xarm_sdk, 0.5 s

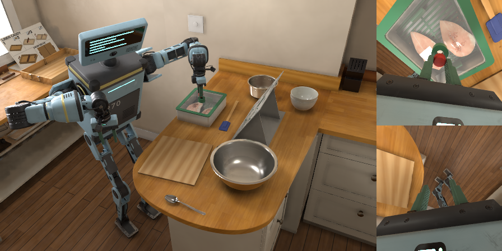R 358 -248 194, 0 0 -100, -55 -83 0, 46. L 331 393 135, 0 1 -100, 83 -56 -1, 26. Base. Camera 1464 -794 1107, -59 56 -59, 72 70 -6
right.set_servo_cartesian([358.0, -247.7, 193.7, -179.9, 0.3, -33.7])
right.set_gripper_position(355)
left.set_servo_cartesian([331.3, 393.0, 135.4, -179.6, -0.1, 55.7])
left.set_gripper_position(203)
base.move(0.0, 0.0, 0.0)

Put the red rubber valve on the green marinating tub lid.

right.set_servo_cartesian([358.0, -248.1, 193.6, -179.9, 0.3, -33.7])
left.set_servo_cartesian([333.5, 395.3, 117.6, -179.7, -0.3, 55.8])
left.set_gripper_position(2)
base.move(0.1, 0.0, 0.0)
